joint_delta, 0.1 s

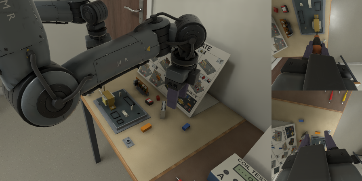R joints -2 8 -12 100 48 -100 36, 399 -270 233, 0 0 -100, -94 -33 0, 52. L joints -10 0 -17 102 -49 -93 -40, 312 85 200, -1 0 -100, -97 26 1, 28. Torso joints 783. Base. Camera 47 -577 630, 43 65 -63, 84 -55 0

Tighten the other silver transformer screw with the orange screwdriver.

R500501500501500499500500 L511504497488438507416472 B500500500
